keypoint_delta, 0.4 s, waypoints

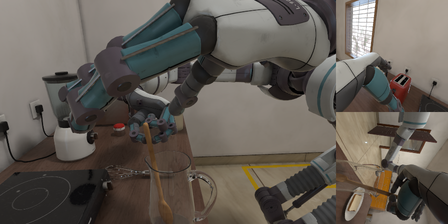R -50 208 432, -11 42 -90, 98 -13 -18, 0, tips 25 42 133, 27 69 136, 9 56 79. L -28 56 211, -72 64 27, 56 29 78, 119, tips 21 14 152, 30 -130 154, 6 -130 154. Camera 467, -1 31 95, 100 4 0

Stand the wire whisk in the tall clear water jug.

R500501500492501501506499498t500494500i499507499m500499503 L499500500501500500501501500t500500500i500500500m500500500
